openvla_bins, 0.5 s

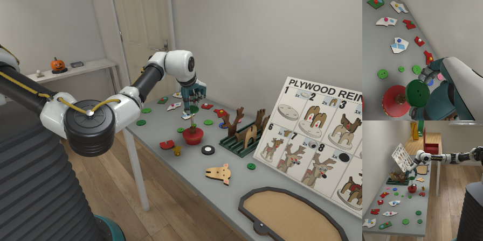R 39 -52 811, 9 86 49, 36 -49 79, 54, tips 15 11 124, 23 79 125, 6 80 125, -10 40 63, -21 39 57. Base. Camera 1297, -8 -87 -50

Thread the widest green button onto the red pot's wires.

128 133 131 128 128 128 105 128 128 128 128 128 128 128 128 128 128 128 128 128 128 128 128 128 128
